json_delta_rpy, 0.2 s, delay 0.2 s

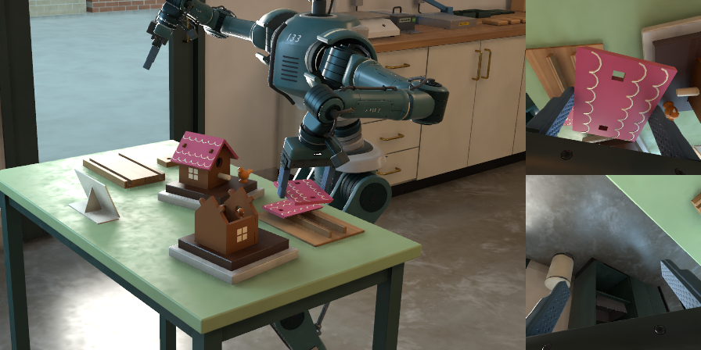R 428 -332 241, 40 -13 -91, 30 95 0, 110. L 283 566 128, 4 -31 -95, 100 4 3, 86. Base. Camera 880 2028 678, -31 -90 -31, -95 32 3

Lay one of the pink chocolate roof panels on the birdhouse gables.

{"left": {"position": {"x": 8.2, "y": 8.4, "z": 7.3}, "rotation": {"roll": -2.2, "pitch": 0.9, "yaw": 8.0}, "grip": 0.71}}
